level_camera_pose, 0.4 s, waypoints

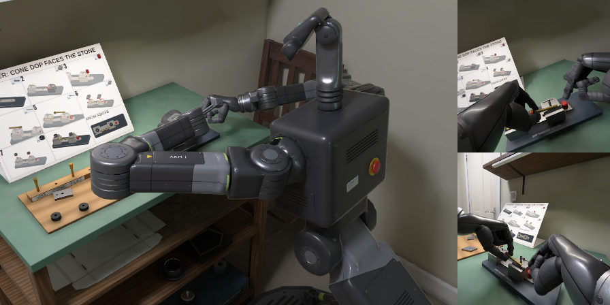R -75 741 1285, -65 67 -37, -75 -50 43, 0, tips 22 44 80, 17 48 125, 6 44 75, -10 40 66, -22 38 59. L -135 747 1223, 3 89 46, 69 31 -65, 0, tips 15 -38 124, 16 -56 125, 7 -45 62, -10 -43 56, -22 -42 51. Camera 810, 1 55 83, 100 -2 0
R481685571435567463425450543000t500500500i500500500m500500500r500500500l500500500 L466687556503589546569531435000t500500500i500500500m500500500r500500500l500500500

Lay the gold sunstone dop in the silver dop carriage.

R480685570i500501500m500499500r500500501 L467689556505589546567531433000t502489496i502511496
